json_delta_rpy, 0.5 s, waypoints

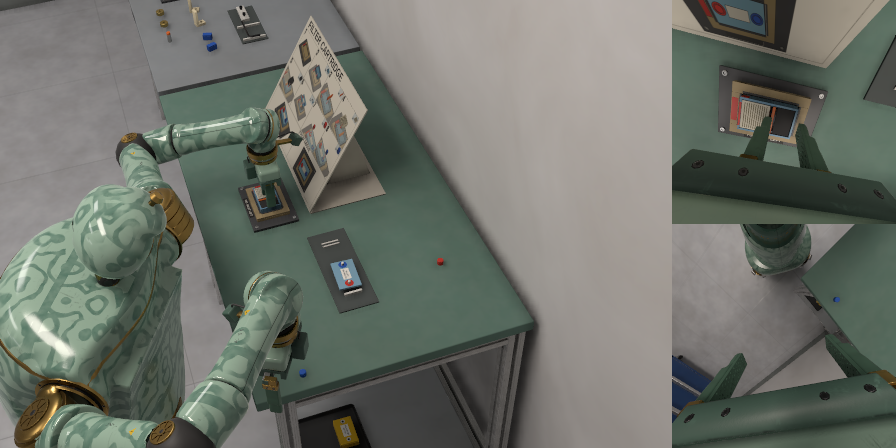R 410 -40 207, 0 0 -100, 0 100 0, 110. L 205 559 53, 0 0 -100, 50 -86 0, 35. Base. Camera 739 -895 1461, -18 69 -70, 98 21 -5

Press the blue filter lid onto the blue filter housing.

{"right": {"position": {"x": 0.3, "y": -0.1, "z": -0.1}}, "left": {"position": {"x": 56.4, "y": -45.3, "z": 23.6}, "rotation": {"roll": 0.1, "pitch": 0.0, "yaw": -0.8}, "grip": 0.68}}
